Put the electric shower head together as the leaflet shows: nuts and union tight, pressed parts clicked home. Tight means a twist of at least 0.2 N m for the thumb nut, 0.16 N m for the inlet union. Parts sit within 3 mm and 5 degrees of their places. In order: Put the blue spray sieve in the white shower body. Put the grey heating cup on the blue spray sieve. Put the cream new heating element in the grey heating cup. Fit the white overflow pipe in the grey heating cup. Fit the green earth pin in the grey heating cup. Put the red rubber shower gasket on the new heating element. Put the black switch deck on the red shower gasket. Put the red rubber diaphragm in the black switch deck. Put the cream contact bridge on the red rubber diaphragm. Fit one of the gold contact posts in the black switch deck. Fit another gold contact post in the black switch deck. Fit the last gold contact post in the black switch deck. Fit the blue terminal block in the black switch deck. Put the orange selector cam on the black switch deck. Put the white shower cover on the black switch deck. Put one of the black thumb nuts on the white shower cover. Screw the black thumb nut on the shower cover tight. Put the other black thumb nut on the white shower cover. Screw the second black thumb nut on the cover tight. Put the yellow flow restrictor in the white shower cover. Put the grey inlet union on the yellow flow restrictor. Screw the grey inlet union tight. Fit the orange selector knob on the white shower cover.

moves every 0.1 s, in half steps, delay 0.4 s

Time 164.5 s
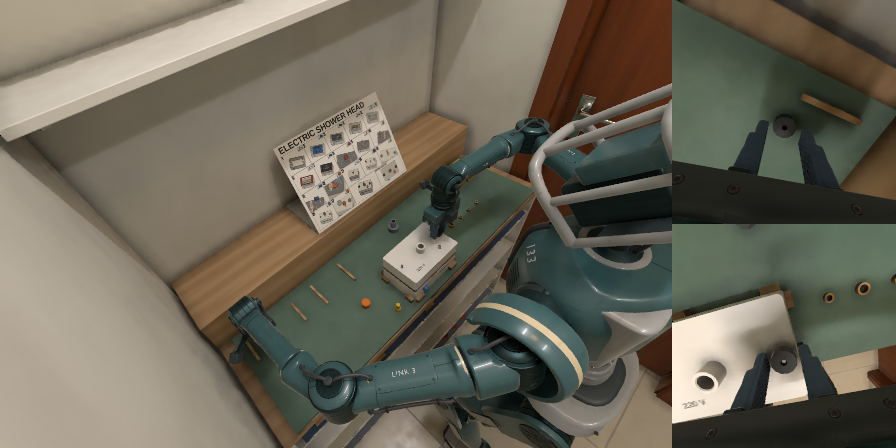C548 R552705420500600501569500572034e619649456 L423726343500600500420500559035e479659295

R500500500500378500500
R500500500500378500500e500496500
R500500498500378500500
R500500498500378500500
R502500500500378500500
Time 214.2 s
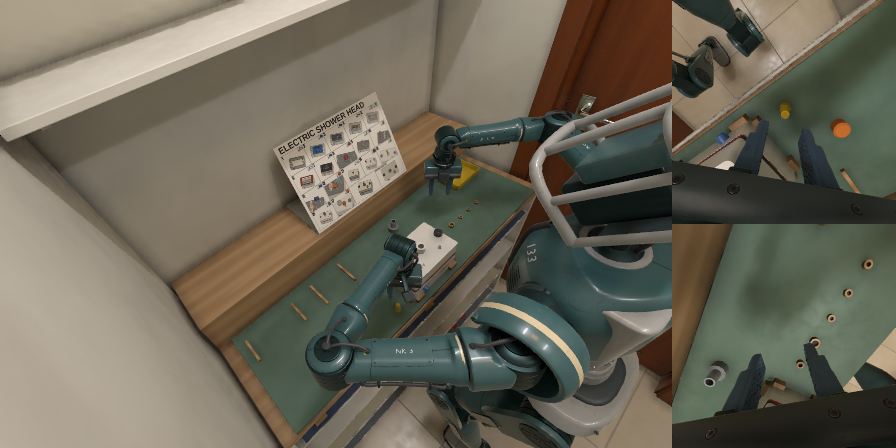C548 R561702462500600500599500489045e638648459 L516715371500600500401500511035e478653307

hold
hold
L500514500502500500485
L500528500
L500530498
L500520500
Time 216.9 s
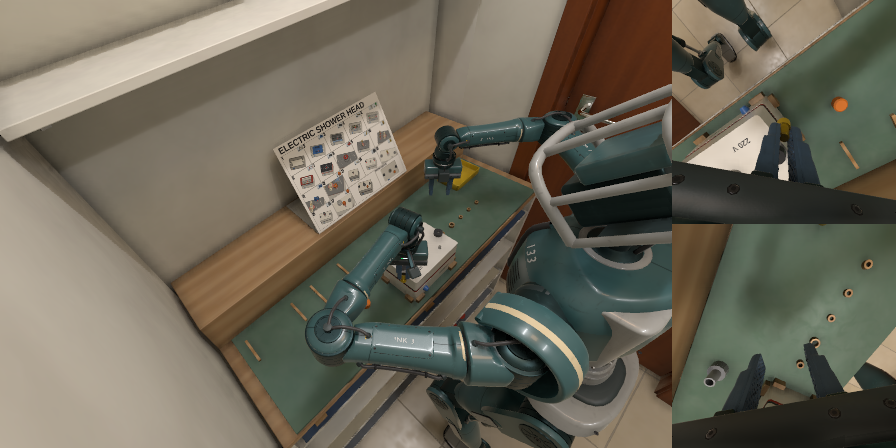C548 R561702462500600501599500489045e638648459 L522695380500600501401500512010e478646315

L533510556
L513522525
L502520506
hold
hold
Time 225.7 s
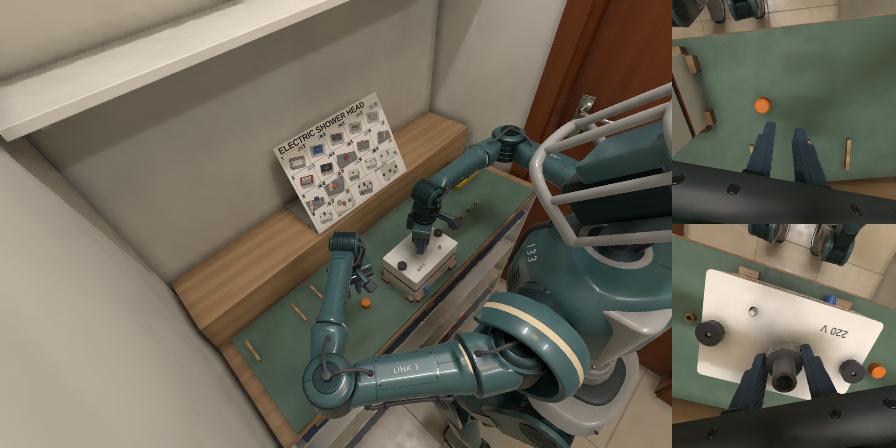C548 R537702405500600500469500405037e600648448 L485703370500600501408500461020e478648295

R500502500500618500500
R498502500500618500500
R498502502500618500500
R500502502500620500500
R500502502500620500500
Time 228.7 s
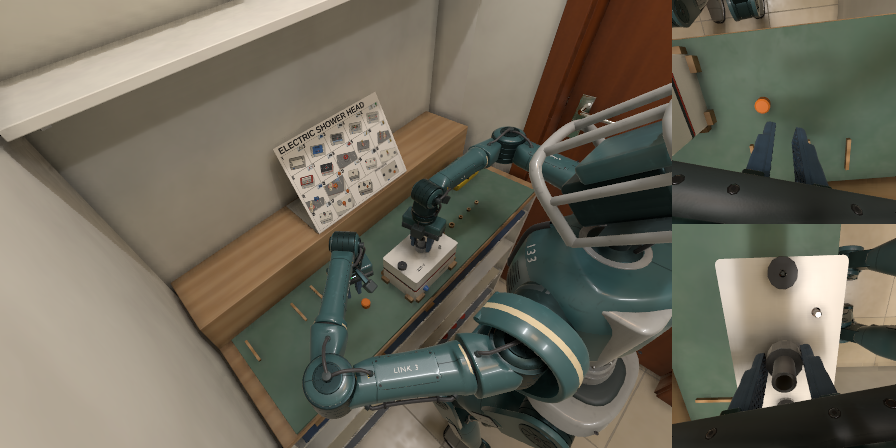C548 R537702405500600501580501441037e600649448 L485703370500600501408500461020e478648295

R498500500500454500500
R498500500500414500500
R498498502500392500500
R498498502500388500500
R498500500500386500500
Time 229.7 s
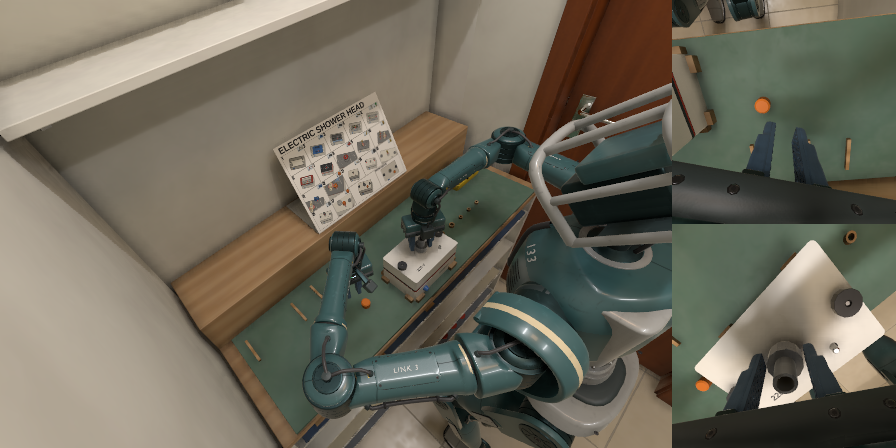C548 R536702406500600501596500528043e600649448 L485703370500600501408500461020e478648295

R500500498500388500500
R500500498500388500500
R500498500500386500500
R500498500500386500500
R500500500500386500500
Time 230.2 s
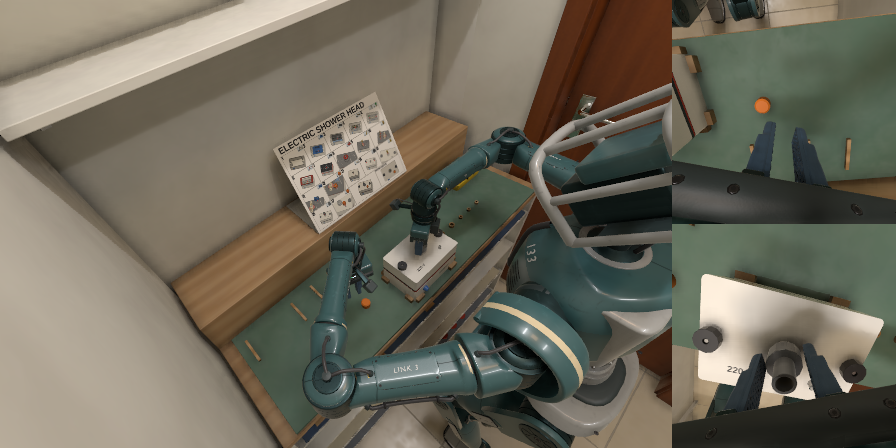C548 R536702405500600501526500597043e600649448 L485703370500600501408500461020e478648295

R502500498500386500500
R502500498500388500500
R502500500500386500500e498490500
R500500500500386500500
R500500502500386500500
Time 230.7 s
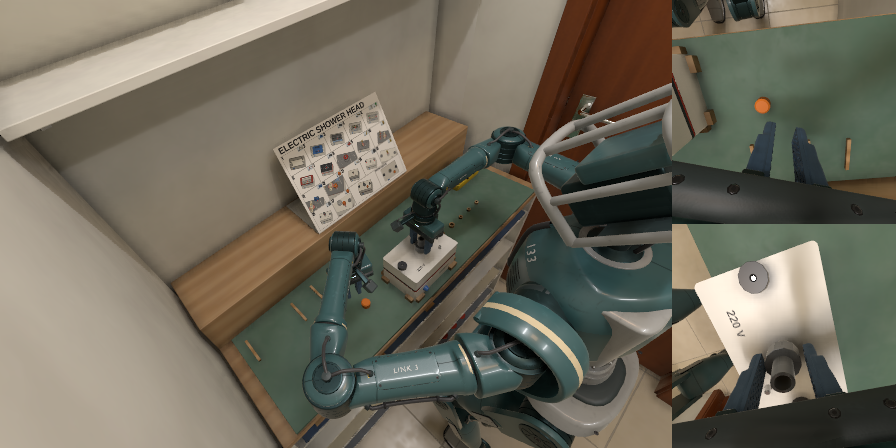C548 R536702405499600500431499573043e600649448 L485703370500600501408500461020e478648295

R502500500500388500500
R502500500500386500500
R500500500500386500500
R500500502500394500500
R500500502500432500500
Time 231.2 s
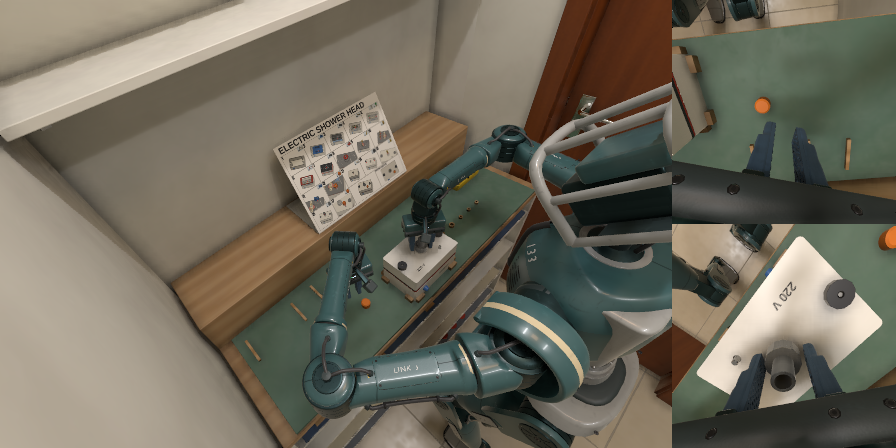C548 R537702405499600500402499480043e600648448 L485703370500600501408500461020e478648295

R500500500500474500500
hold
hold
R500500500502500500460
R500500500502500500460
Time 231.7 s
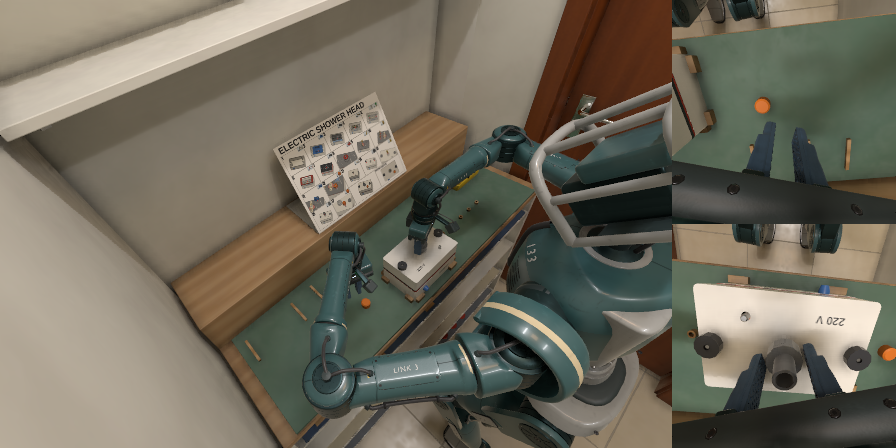C548 R537702405499600500454500411043e600648448 L485703370500600501408500461020e478648295

R502500500500500500463
hold
R502500500500508498500
R500500500500544498500
R500500500500586500500
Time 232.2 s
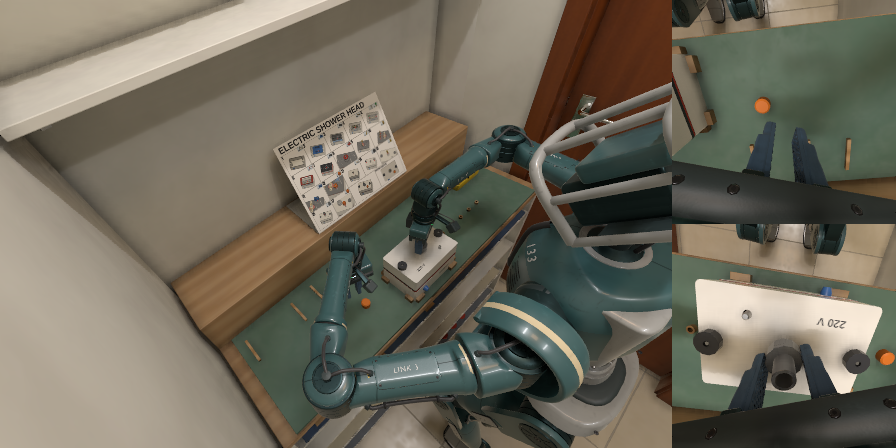C548 R537702405499600501456500410037e600648448 L485703370500600501408500461020e478648295

R502500500500608500500
R502500500500612500500
R500500500500614500500
R500500500500614500500
R500500500500614500500
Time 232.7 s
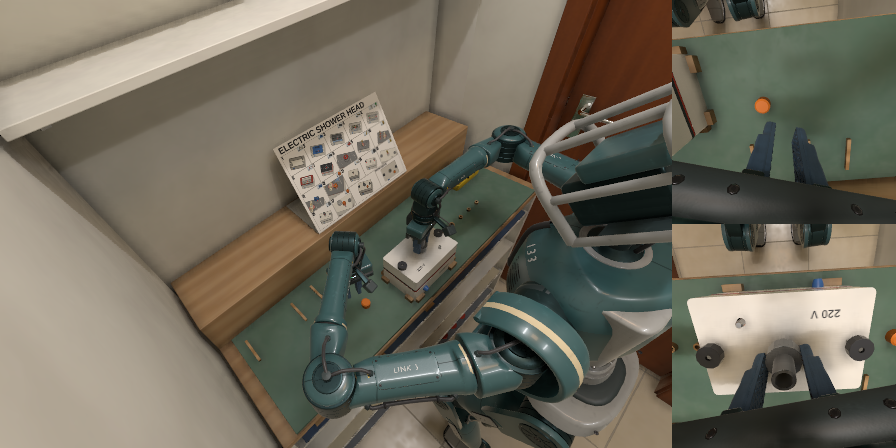C548 R537702405499600500431500428036e600648448 L485703370500600501408500461020e478648295

R500500500500614500500
R500500500500614500500
R500500500500614500500
R500500500500614500500
R500500500500612500500
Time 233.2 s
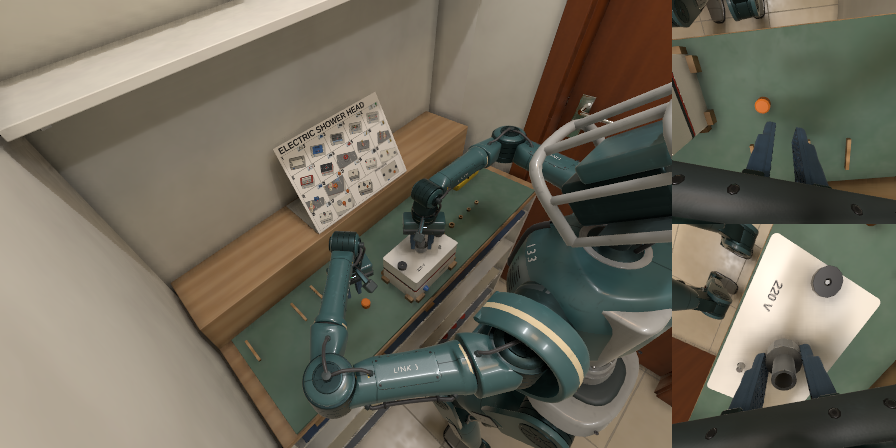C548 R537702405500600501402500520036e600648448 L485703370500600501408500461020e478648295

R500500500500614500500e498492500
R498500500500614500500
R498500500500614500500
R498500500500614500500
R498500500500614500500
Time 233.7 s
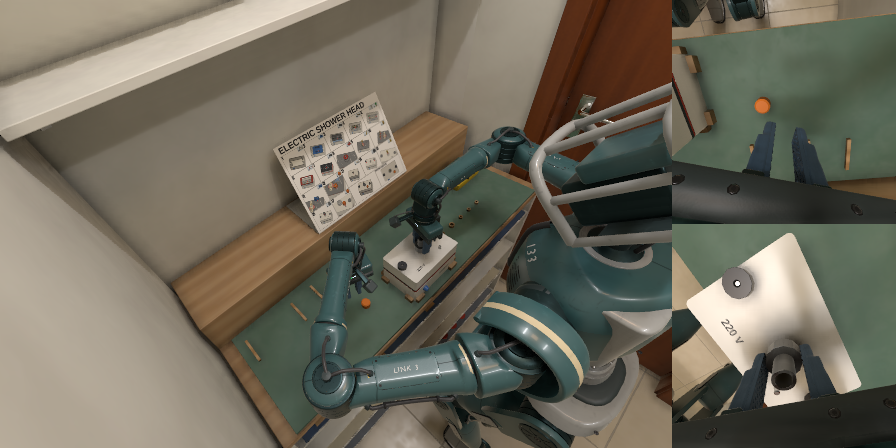C548 R537702405500600501466499594036e600649448 L485703370500600501408500461020e478648295

R498500500500614500500
R498500502500614500500
R500500502500612500500
R500500502500614500500
R500500502500614500500
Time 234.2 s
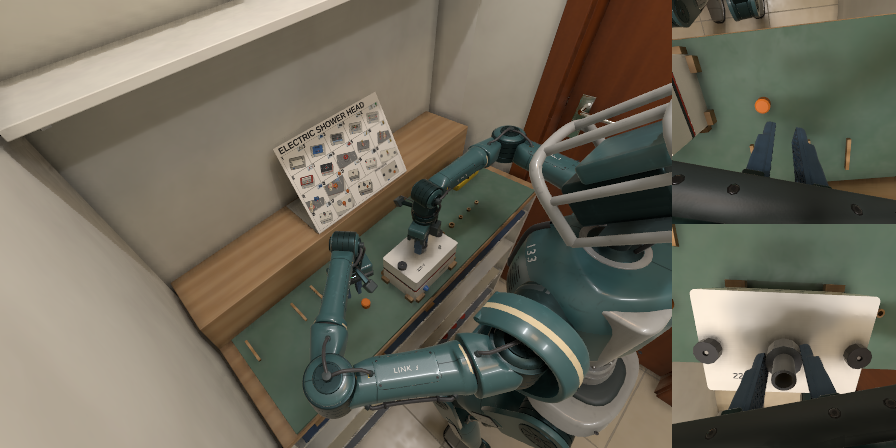C548 R537702405500600500562500579036e600648448 L485703370500600501408500461020e478648295

R500500502500614500500
R500500502500606500500
R500500502500568500500
R500500502500528500500
hold
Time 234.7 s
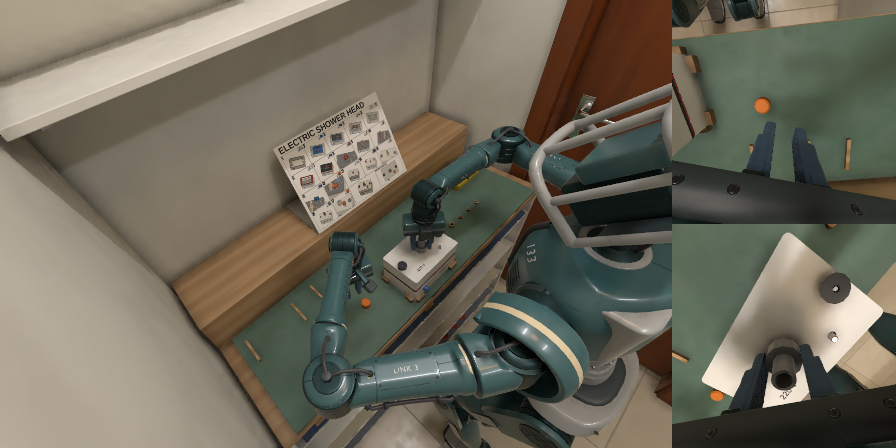C548 R537702405500600500599500489036e600649448 L485703370500600501408500461020e478648295

hold
R500500502500498500514
R500500502500498500507
hold
hold
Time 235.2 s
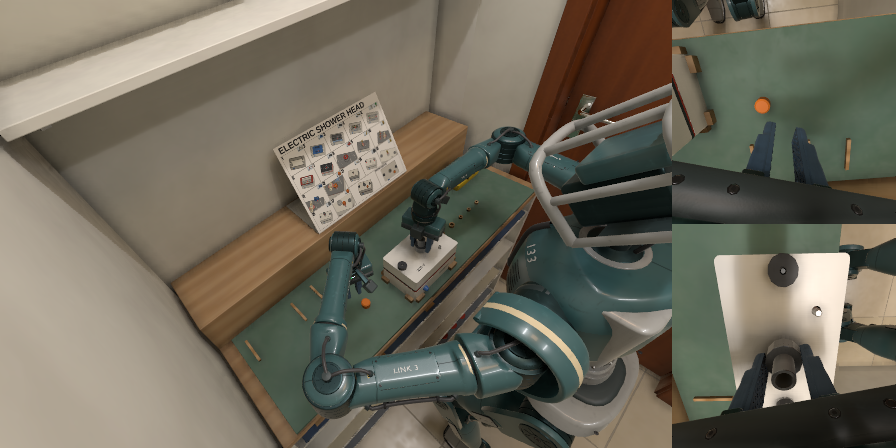C548 R537702405500600500581500441036e600649448 L485703370500600501408500461020e478648295

R500500498500492500500
R500500500500456500500
R500500500500414500500
R500500500500392500500
R500500500500386500500
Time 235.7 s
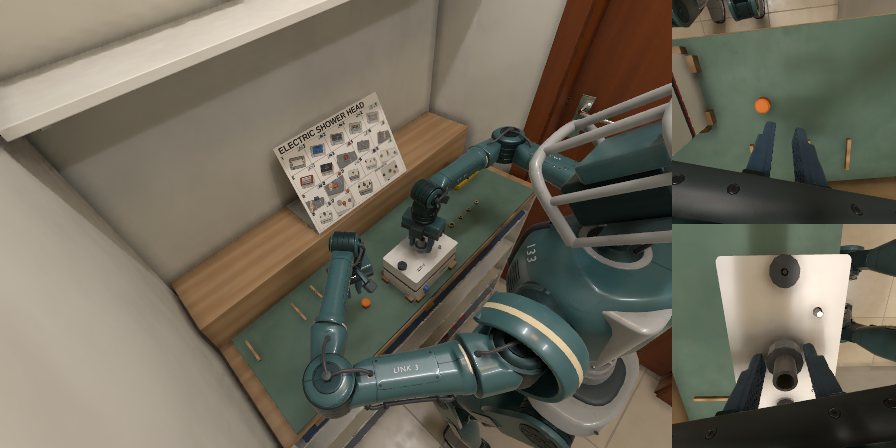C548 R537702405500600500581500442043e600649448 L485703370500600501408500461020e478648295

R500500500502386500500
R500500500500386500500
R498500500500386500500
R498500502500388500500
R500500500500388502500
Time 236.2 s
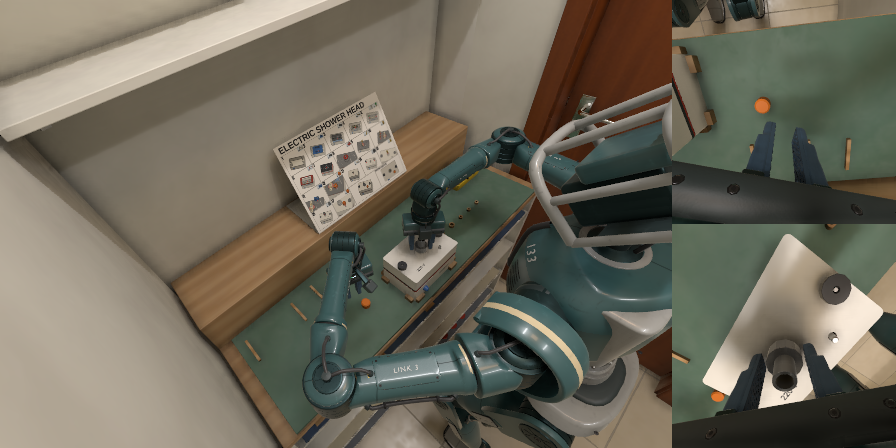C548 R537702405500600500600500509043e600649448 L485703370500600501408500461020e478648295

R500500500500386500500
R500500500500386500500
R498500500500388500500
R500500498500388500500
R500500498500388500500
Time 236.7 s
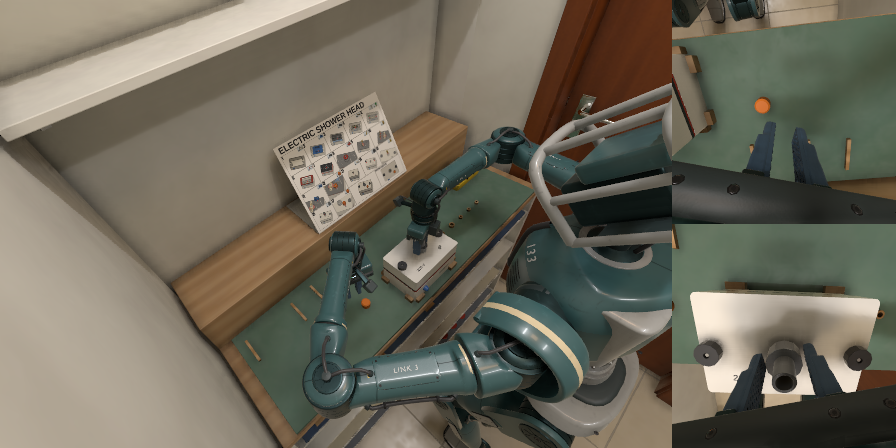C548 R536702405500600501545500589043e600649448 L485703370500600501408500461020e478648295

R500500500500386500500
R500500500500386500500e502490502
R500500500500386500500
R502500500500388500500
R502500500500388500500
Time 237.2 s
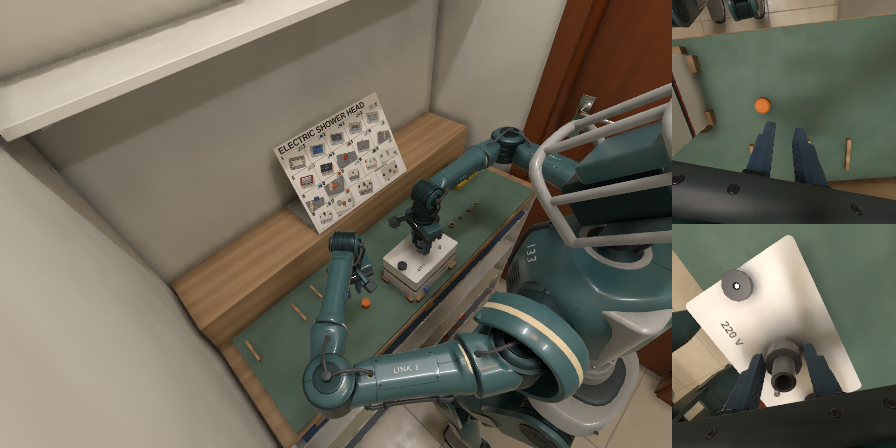C548 R536702405500600501448499586043e600649448 L485703370500600501408500461020e478648295

R500500500500386500500
R500500500500386500500
R500500500500386498500
R502500500500386498500
R500500500500394500500
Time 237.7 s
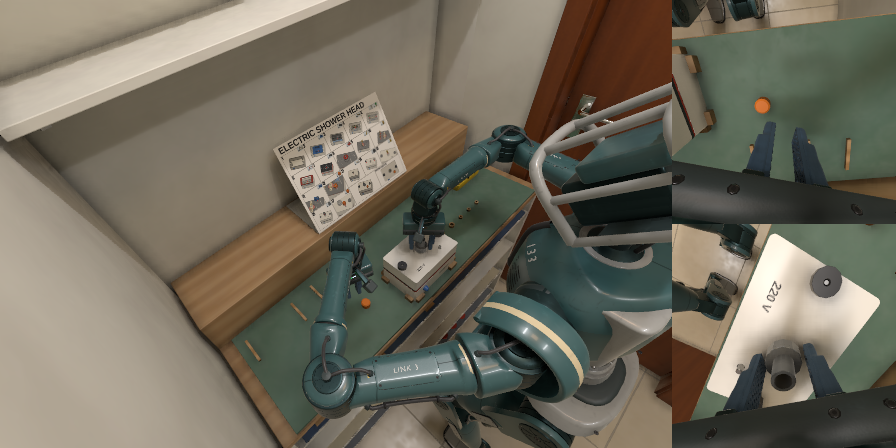C548 R537702405499600501400499501043e600648448 L485703370500600501408500461020e478648295

R500500500500434500500
R500500500500474500500
hold
hold
R500500500500500500460
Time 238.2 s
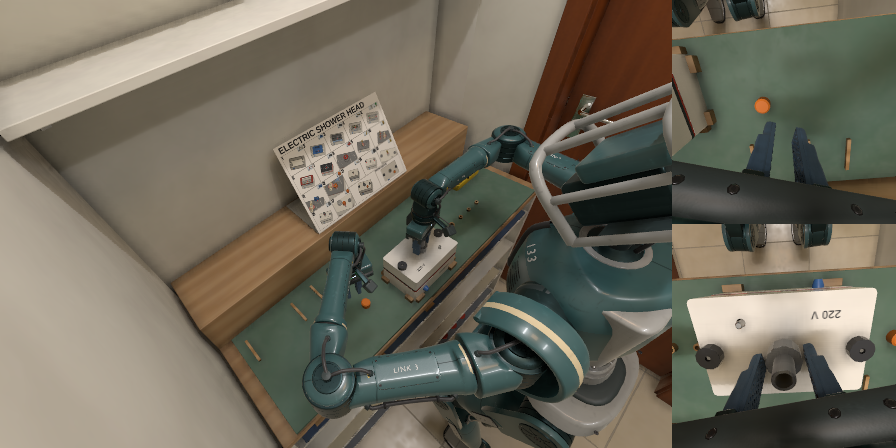C548 R537702405500600500445500416043e600648448 L485703370500600501408500461020e478648295

R500500500500500500460
R500500500500500500462
hold
R500500500500508500500
R500500500500546500500
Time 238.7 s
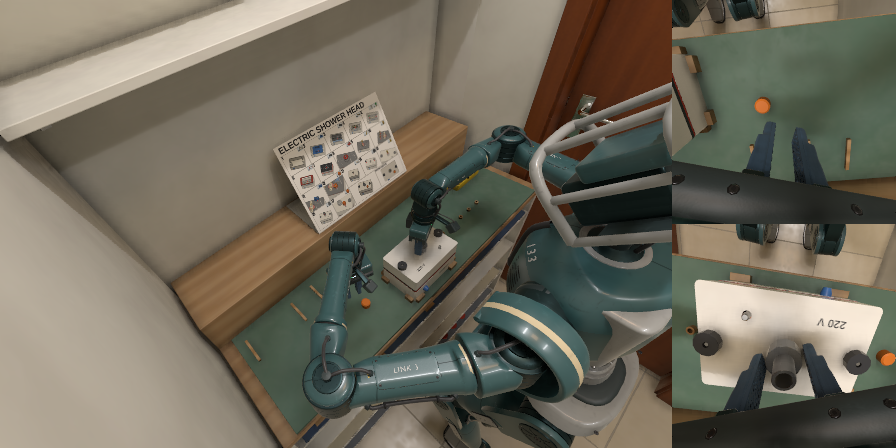C548 R537702405500600500456500410038e600648448 L485703370500600501408500461020e478648295

R500500500500586500500
R500500500500608500500
R500500500500614500500
R500500500500614500500
R500500500500614500500
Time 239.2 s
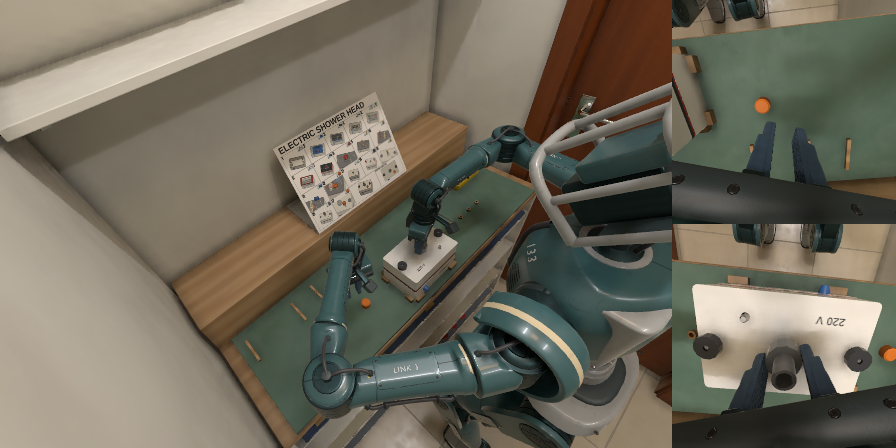C548 R537702405500600500445500417037e600648448 L485703370500600501408500461020e478648295

R500500500500614500500
R500500500500614500500
R500500500500612500500
R500500500500614500500
R500500500500614500500e498492500
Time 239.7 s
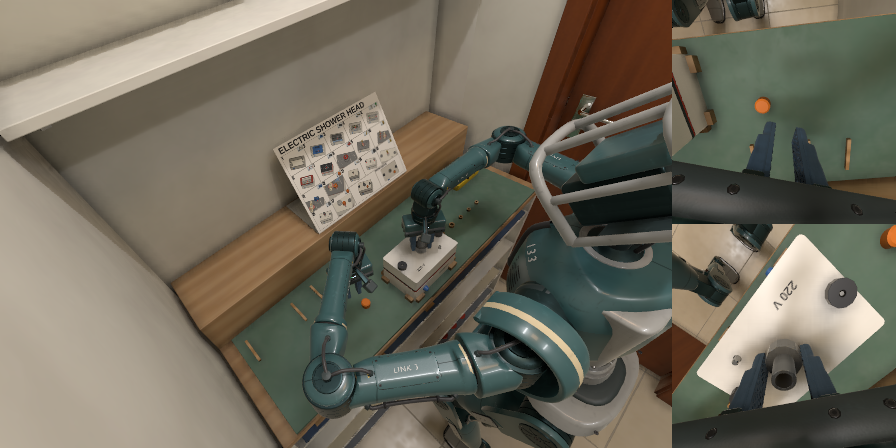C548 R537702405500600500400500501037e600648448 L485703370500600501408500461020e478648295

R500500500500614500500
R500500500500614500500
R500500500500614500500
R500500500500614500500
R500500500500614500500
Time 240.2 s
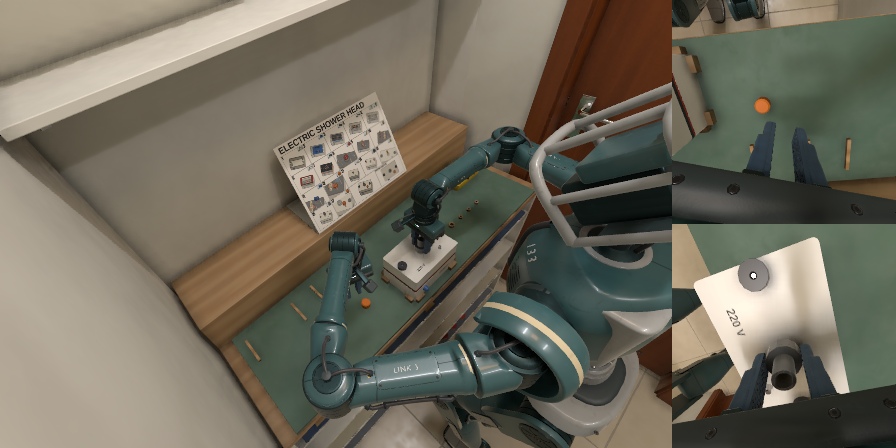C548 R537703405500600500448500585037e600648448 L485703370500600501408500461020e478648295

R500500500500612500500
R500500500500614500500
R500500500500614500500
R500500500500614500500
R500500500500614500500
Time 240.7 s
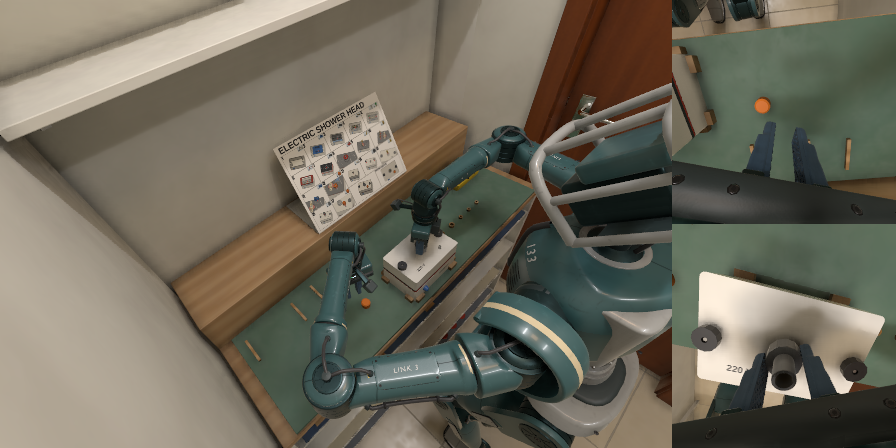C548 R537703405500600500545500589037e600648448 L485703370500600501408500461020e478648295

R500500500500614500500
R500500500500612500500
R500500500500606500500
R500500500500570500500
hold
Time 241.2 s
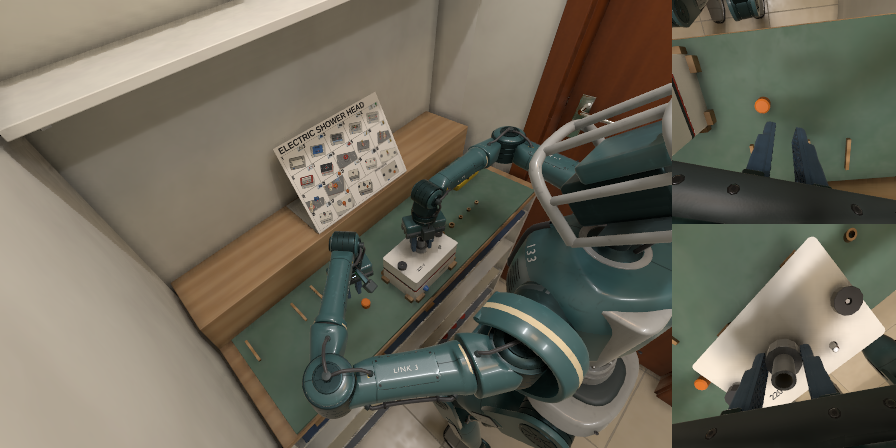C548 R537703405500600500600500508037e600649448 L485703370500600501408500461020e478648295

R500500500500504500500
hold
R500500500500500500515
R500500500500500500507
hold
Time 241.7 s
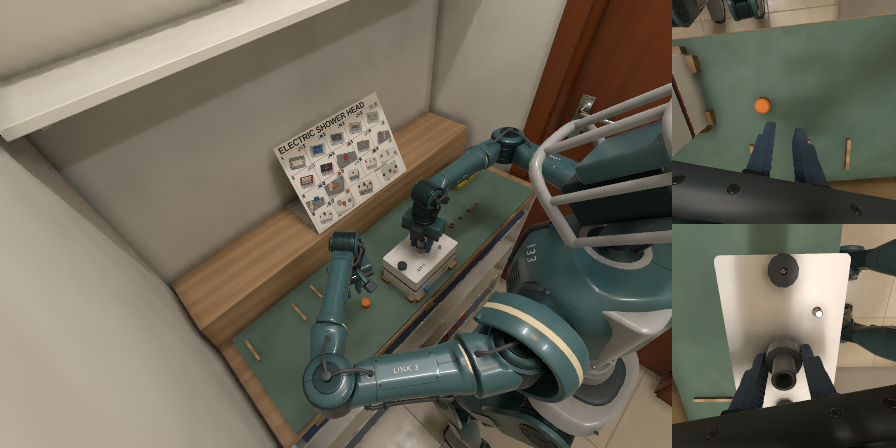C548 R537703405500600500581500441037e600649448 L485703370500600501408500461020e478648295

hold
R500500500500492500500
R500500502500454500500
R500500502500414500500
R500500502500392500500
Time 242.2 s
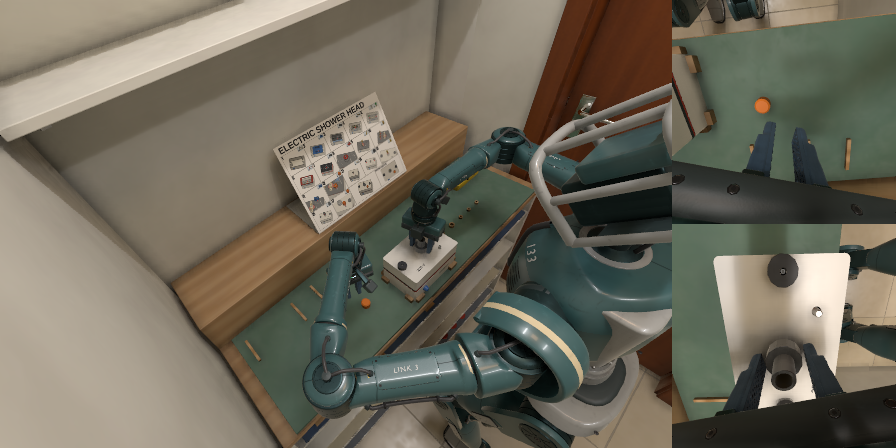C548 R537703405500600500581500441044e600649448 L485703370500600501408500461020e478648295

R500500500500388500500
R500500500500386500500
R500500500500386500500
R498500500500386500500
R498500500500386500500
